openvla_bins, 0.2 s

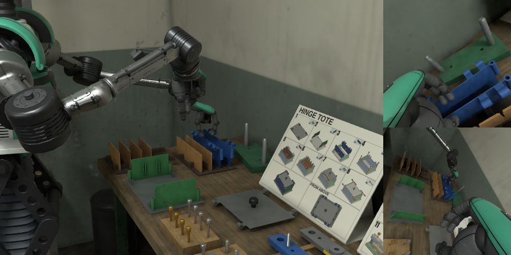R -19 -40 1141, 4 91 42, 6 -42 91, 25, tips 15 27 124, 24 67 125, 6 67 126, -10 41 66, -21 39 59. L 58 20 1757, 5 95 32, -91 17 -37, 26, tips 15 -26 124, 24 -67 126, 7 -67 125, -10 -40 66, -21 -39 59. Base. Camera 664, 0 -95 -31

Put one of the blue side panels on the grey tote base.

128 128 128 128 128 128 66 128 128 128 128 128 128 128 128 128 128 128 128 128 128 128 128 129 129 128 128 128 69 128 128 128 128 128 128 128 128 128 128 128 128 128 128 128 128 128 128
